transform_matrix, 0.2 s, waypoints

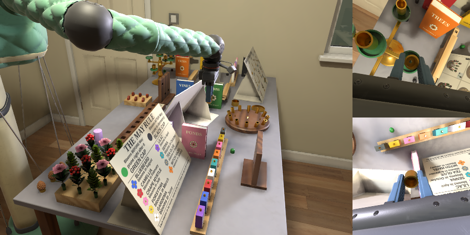R 748 -572 297, 0 0 -100, -65 -76 0, 27. L 963 351 225, 21 45 -87, 90 -43 0, 26. Base. Camera 208 -1458 750, 36 81 -47, 92 -40 0
right matrix: 0.762 -0.648 0.002 0.748 -0.648 -0.762 0.001 -0.572 0.001 -0.002 -1.000 0.297; gripper: 0.027
left matrix: 0.374 0.902 0.215 0.963 0.781 -0.431 0.452 0.351 0.500 -0.001 -0.866 0.225; gripper: 0.026
base: 0.000 0.000 0.000

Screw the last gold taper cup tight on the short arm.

right matrix: 0.761 -0.648 0.003 0.748 -0.648 -0.761 -0.001 -0.572 0.003 -0.001 -1.000 0.298; gripper: 0.017
left matrix: 0.373 0.902 0.215 0.962 0.781 -0.431 0.452 0.350 0.500 -0.001 -0.866 0.223; gripper: 0.017
